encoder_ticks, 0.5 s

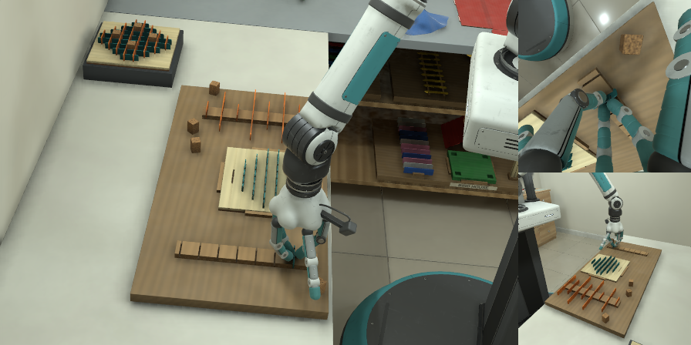R joints -48 45 102 0 33 37, 416 395 52, 0 0 -100, 98 19 0, 6, tips 0 -10 147, 113 -36 129, 7 9 147, -7 9 147, -113 -37 129. Torso joints 710. Camera 292 1443 1068, 15 -77 -63, -97 -25 7
1503,2555,3211,2049,2425,2466,6,0,-10,147,113,-36,129,7,9,147,-7,9,147,-113,-37,129,710

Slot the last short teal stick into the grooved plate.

1503,2555,3210,2049,2425,2466,0,0,-4,145,107,-35,134,2,4,145,-3,4,146,-107,-35,134,710
